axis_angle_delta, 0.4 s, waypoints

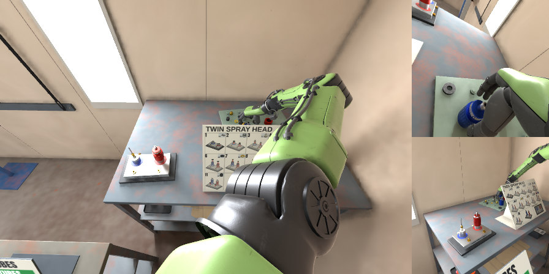R 288 -672 915, 0 -1 -100, 99 15 0, 59, tips 15 10 125, 24 83 125, 7 84 125, -10 40 66. Base. Head -52 50. Camera 98 -62 1530, 39 -51 -77, -79 -61 0

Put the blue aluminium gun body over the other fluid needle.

position: 0.1 -0.1 -2.7; rotation: 0.82 0.02 0.57 0.4; gripper: 6.0; thumb: 0.0 -0.1 0.0; index: 0.0 0.0 0.0; middle: 0.0 0.0 0.0; ring: 0.0 0.0 0.0
base: 0.0 0.0 -0.1
